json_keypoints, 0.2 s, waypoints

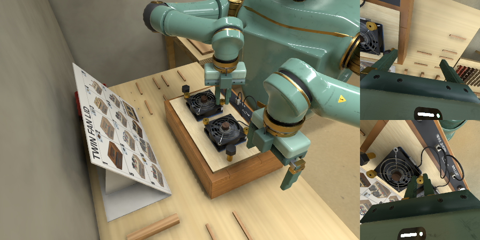R 388 -26 166, 0 0 -100, -72 70 0, 17. L 514 209 202, 0 0 -100, 33 95 0, 110. Base. Camera 843 323 660, -44 -55 -71, -74 67 -6
{"right": {"points": [387.3, -26.3, 285.8, 400.7, -38.9, 165.9, 374.5, -13.3, 165.8]}, "left": {"points": [513.5, 209.4, 322.3, 534.8, 270.9, 202.4, 492.5, 147.9, 202.3]}, "base": [0.0, 0.0, 0.000]}

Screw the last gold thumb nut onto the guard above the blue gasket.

{"right": {"points": [385.7, -24.3, 284.4, 389.1, -33.8, 164.4, 382.9, -14.8, 164.4]}, "left": {"points": [513.7, 210.2, 322.2, 535.0, 271.6, 202.2, 492.7, 148.7, 202.3]}}
